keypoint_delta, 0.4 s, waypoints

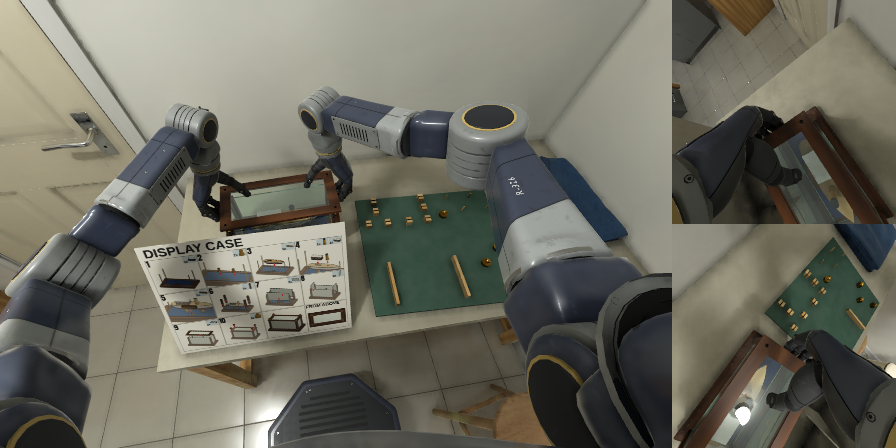R -35 586 501, -49 87 -11, 85 50 17, 66, tips 15 6 124, 22 87 125, 4 88 125, -13 88 122, -27 88 109. L -257 586 455, 49 87 9, 85 -50 19, 66, tips 15 -6 125, 21 -87 126, 4 -87 125, -13 -88 122, -27 -89 109. Base. Head -9 56. Camera 1577, 0 84 55, 100 0 0

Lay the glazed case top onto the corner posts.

R501505501496497498504502501t500500500i499500501m500499500r500499499l500502499 L501505500497503499504498501t500500500i500501499m500500500r501500500l500499500 B500500500
